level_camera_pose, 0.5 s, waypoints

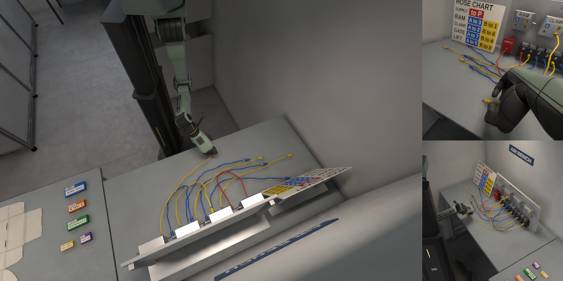R -3 1053 541, 34 91 24, 46 6 -88, 5, tips 22 39 128, 24 74 131, 8 53 89, -13 48 80. Base. Camera 1968, -1 87 48, 100 1 0
R499763385534591524546506412005t500500500i500500500m500500500r500500500 B500500500

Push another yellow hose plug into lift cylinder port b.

R501770382534591523546505411005i500500501r500500499 B499500500
